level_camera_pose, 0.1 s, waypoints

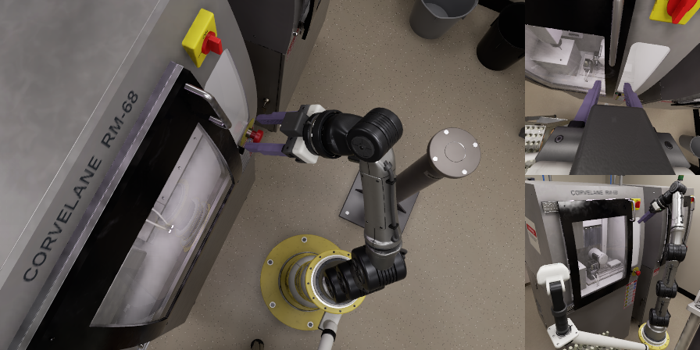R -1 773 245, -64 73 24, 37 2 93, 42. Camera 1236, 1 98 22, 100 -1 0
R500693311436573524537502593042

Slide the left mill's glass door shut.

done
